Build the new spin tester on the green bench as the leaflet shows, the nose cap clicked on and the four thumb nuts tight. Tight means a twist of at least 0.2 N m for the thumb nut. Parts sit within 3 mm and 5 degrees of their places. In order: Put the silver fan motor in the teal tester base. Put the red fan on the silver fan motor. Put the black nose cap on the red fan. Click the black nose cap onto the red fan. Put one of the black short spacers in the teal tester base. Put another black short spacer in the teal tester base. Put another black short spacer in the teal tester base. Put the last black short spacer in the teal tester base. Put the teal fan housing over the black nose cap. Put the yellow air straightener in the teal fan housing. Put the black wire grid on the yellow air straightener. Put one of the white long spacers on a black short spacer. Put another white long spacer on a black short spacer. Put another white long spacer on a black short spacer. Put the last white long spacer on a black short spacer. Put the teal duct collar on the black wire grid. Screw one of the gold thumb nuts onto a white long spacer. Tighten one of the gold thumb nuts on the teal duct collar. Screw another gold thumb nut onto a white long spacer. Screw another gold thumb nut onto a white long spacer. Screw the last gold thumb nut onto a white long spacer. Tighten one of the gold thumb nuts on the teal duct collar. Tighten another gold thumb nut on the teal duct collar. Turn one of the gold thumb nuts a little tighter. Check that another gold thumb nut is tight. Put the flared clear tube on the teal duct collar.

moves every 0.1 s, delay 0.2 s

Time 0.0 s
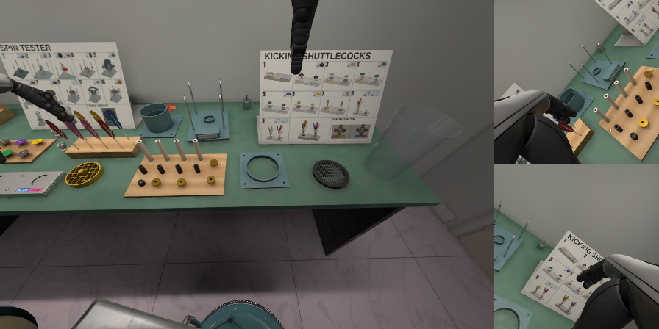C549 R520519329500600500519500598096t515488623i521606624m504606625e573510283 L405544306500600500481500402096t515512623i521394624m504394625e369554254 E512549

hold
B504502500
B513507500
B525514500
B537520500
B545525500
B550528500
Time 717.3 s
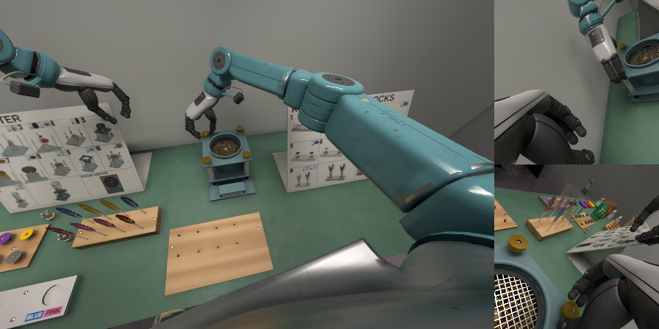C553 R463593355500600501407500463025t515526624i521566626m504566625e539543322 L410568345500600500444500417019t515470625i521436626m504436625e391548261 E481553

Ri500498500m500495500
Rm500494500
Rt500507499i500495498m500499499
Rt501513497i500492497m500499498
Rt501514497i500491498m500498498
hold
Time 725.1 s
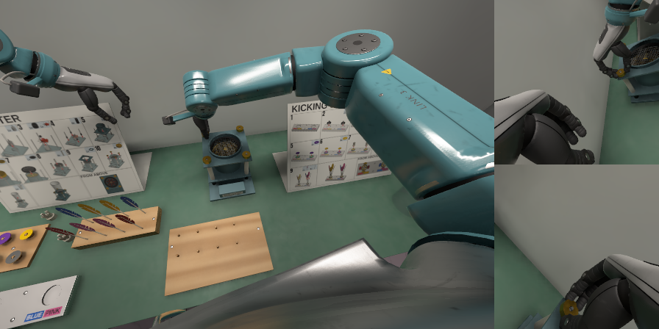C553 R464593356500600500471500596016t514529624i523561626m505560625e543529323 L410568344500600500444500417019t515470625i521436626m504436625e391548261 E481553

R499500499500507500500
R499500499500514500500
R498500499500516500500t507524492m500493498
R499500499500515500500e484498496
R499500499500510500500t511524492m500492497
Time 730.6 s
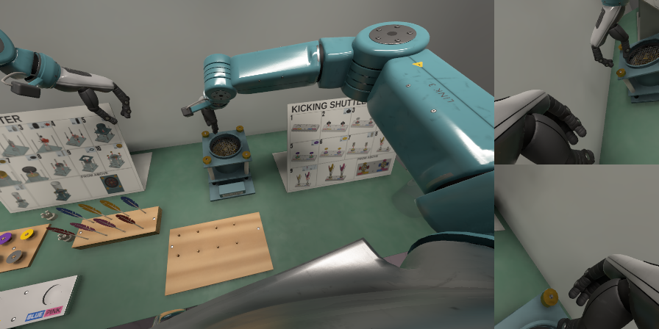C553 R471587357501600501451500587030t515525624i521570625m504569625e554527325 L410569345500600500444500417019t515470625i521436626m504436625e391549261 E481553

R515500503499482500500
R515499503499482500500
R516500502499481500500
R516501502500481500500
R515501503500482500500
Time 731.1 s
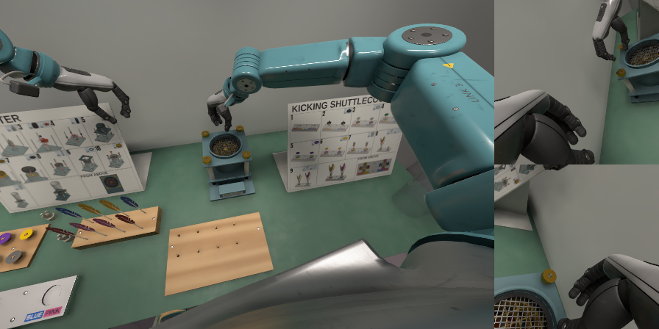C553 R479587359500600500425500566030t515525624i521570625m504569625e566527324 L410568345500600500444500417019t515470625i521436626m504436625e391548261 E481553

R514500503500482500500
R514499503500482500500
R513500503500482499500
R512500503500482499500e504505499
R510500502500481500500
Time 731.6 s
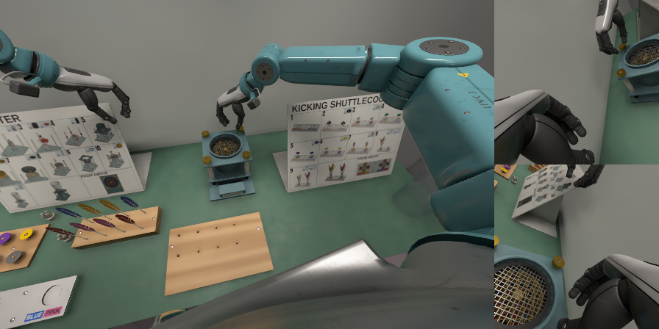C553 R487587360500600501407500538030t515525624i521570625m504569625e575531323 L410568345500600500444500417019t515470625i521436626m504436625e391548261 E481553

R510500502500481500500
R508501501500482500500
R506501501500482500500
R503505500500481500500
R501508500500481500500
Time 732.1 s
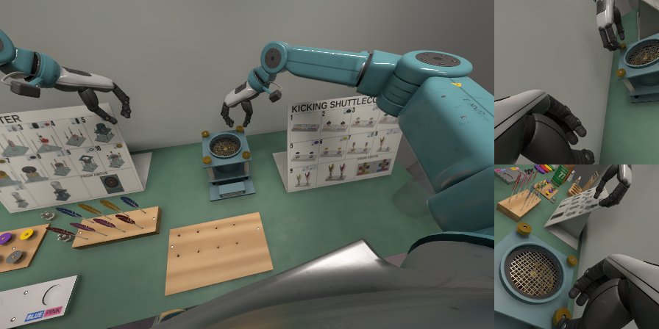C553 R492587361500600501400500505030t515525624i521570625m504569625e576535323 L410569345500600500444500417019t515470625i521436626m504436625e391548261 E481553

R500510500500482499500
R500508500500483499500
R500506500500486500500
R500505500500489500500
R500503500500494500500
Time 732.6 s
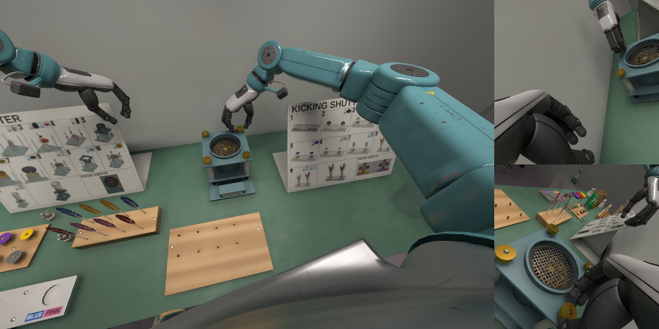C553 R492591361500600500404500473030t515525624i521570625m504569625e569540324 L410568345500600500444500417019t515470625i521436626m504436625e391548261 E481553

hold
hold
hold
R501500500
hold
hold
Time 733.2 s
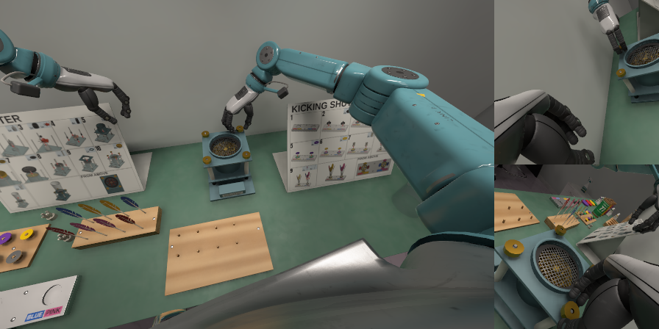C553 R492592361500600500406500466030t515525624i521570625m504569625e566541325 L410568345500600500444500417019t515470625i521436626m504436625e391548261 E481553

hold
Rt500504500i500496500m500495500
hold
Rt500504500i500496500m500495500
Rt500499500i500496500m500495500
Ri500496500m500495500
Ri500496500m500498500
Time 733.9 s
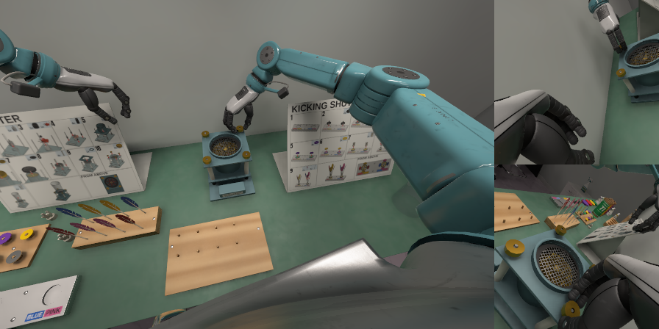C553 R493592361500600500406500466023t515527624i521566625m504565625e566541325 L410568345500600500444500417019t515470625i521436626m504436625e391548261 E481553

Ri500496500m500501500
Ri500495500
Rt500503499i500498499m500498499
Rt501508498i500496498m500495498
Rt501507499m500496499
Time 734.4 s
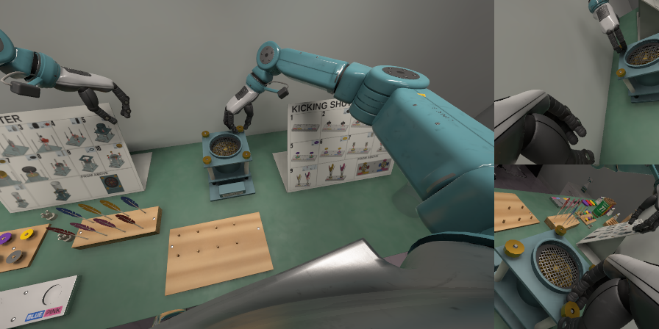C553 R493592361500600500406500466021t515526624i521561626m504563626e566541325 L410568345500600500444500417019t515470625i521436626m504436625e391548261 E481553

Rt500507499i500495499
Rt500508498i500494498m501496499
R501500501t500509498
Rt500510498i499493498m500495498
R501500500t500510498i499492498m500494498
Rt501512497i499491497
Rt501513497i500490497m500493498
Rt501514496
hold
R501501500500504500500m501493497e504496500
R501501500500508500500
R501501500500513500500
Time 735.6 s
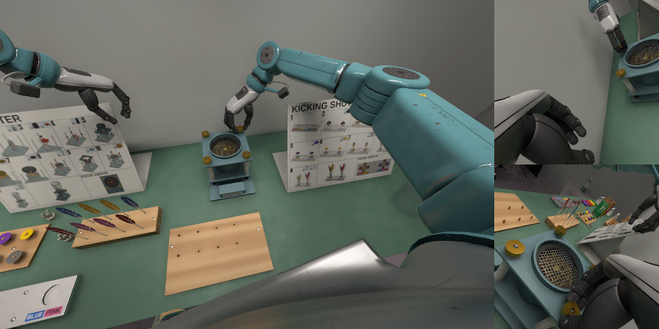C553 R493592361500600500406500466017t515529624i522560625m503561626e566541325 L410568345500600500444500417019t515470625i521436626m504436625e391548261 E481553

R500501500500518500500
R500501500500523500500
R501501500500527500500
R501501500500529500500e517486497
R501501500500530500500
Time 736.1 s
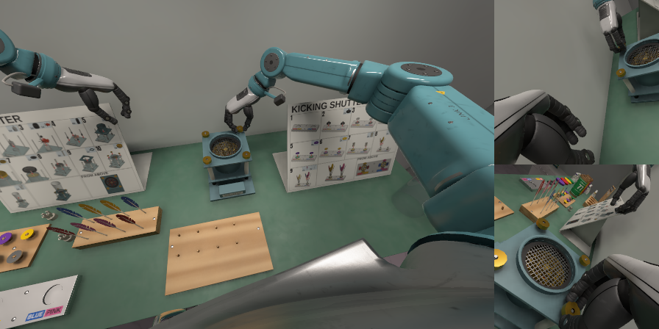C553 R493592362500600501400500497017t515529624i522560625m504562626e573539324 L410569345500600500444500417019t515470625i521436626m504436625e391549261 E481553

R501501500500530500500
R501501500499529500500
R501501500499529500500
R501501500500530500500
R501501500500530500500
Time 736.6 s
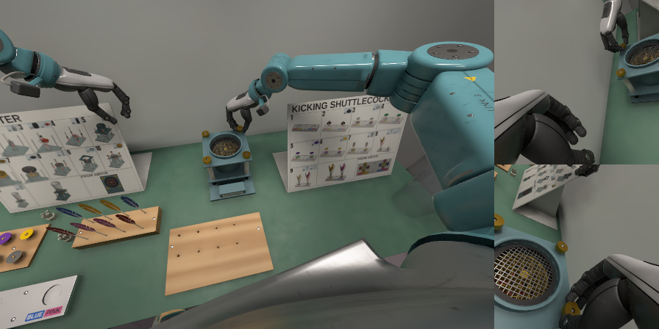C553 R493592362500600500412500547017t515530624i522560625m504562626e579532322 L410568345500600500444500417019t515470625i521436626m504436625e392548261 E481553

R501501500500530500500
R501501500500530500500e488496503
R501501500500529500500
R501501500500529500500
R501501499500530500500
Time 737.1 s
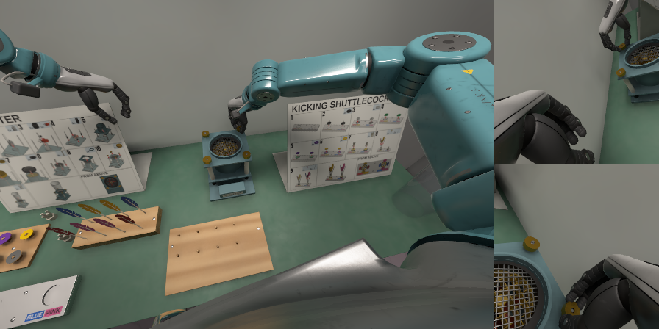C553 R492592362500600500448500586016t515530624i522560625m504562626e576529323 L410569345500600500444500417019t515470625i521436626m504436625e392548261 E481553

R501501499500530499500e476498504
R501501499500530499500m500491496
R501501499500530499500
R501501499500530500500
R501501499500529500500e473501501
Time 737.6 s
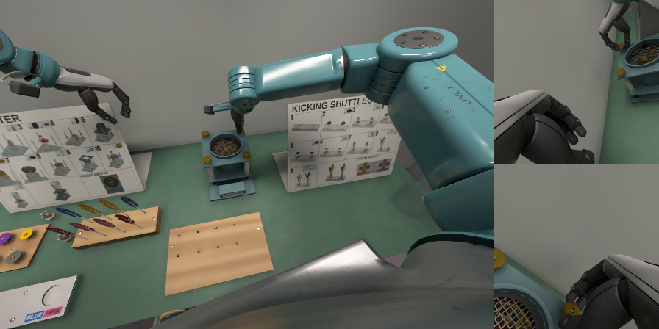C553 R492592362500600501499499600016t516530624i522560625m504562626e565528325 L410568345500600500444500417019t515470625i521436626m504436625e392548261 E481553

R501501499500529500500
R501501499499530499500
R501501499499530499500
R500501498500529500500
R500501498500528500500
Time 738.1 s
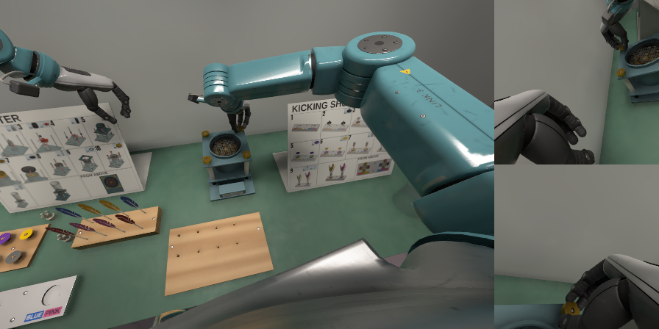C553 R493592362500600500550500587016t516529624i522560625m504561625e552530325 L410568344500600500444500417019t515470625i521436626m504436625e391548261 E481553

R500501498500525500500e477504496
R500501498500521499500
R500501498500516499500
R500501498500512500500
hold
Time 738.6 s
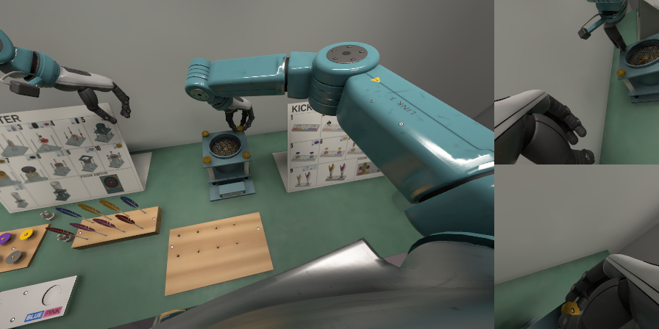C553 R493592362501600501582499557016t516529624i522560625m504561625e540533323 L410568345500600500444500417019t515470625i521436626m504436625e391548261 E481553

R500501498499502500500
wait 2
Rt500510498i499493498m501494498
Rt500503499i500498499m500498499
R499501498t500499500i500501500m500501500
Rt500499500i500501500m500501500
Rt500499500i500502500m500502500
Rt500498500i500502500m500502500
